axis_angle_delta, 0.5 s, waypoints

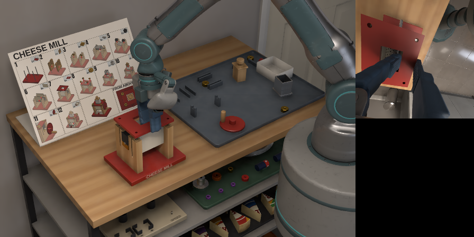R 380 374 162, -11 -1 -99, -99 -7 11, 32. Base. Camera -759 1073 1165, 67 -46 -59, -56 -83 1

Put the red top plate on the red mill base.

position: 0.0 0.0 -0.6; rotation: -0.04 -1.00 -0.02 0.2; gripper: 2.2
base: 0.0 0.0 0.0
